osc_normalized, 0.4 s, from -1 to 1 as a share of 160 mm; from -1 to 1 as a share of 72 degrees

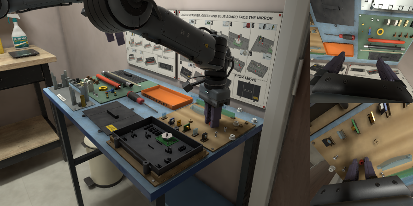R 399 -273 13, 0 0 -100, 27 96 0, 21. L 323 170 235, 19 -2 -98, 12 99 0, 94. Base. Camera -147 -679 385, 56 72 -41, 78 -62 -3

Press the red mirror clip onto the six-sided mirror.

[0.000, 0.000, 0.003, 0.000, 0.000, 0.000, 1.00, 0.000, 0.000, 0.000, 0.000, 0.000, 0.000, -1.00, 0.000, 0.000, 0.000]
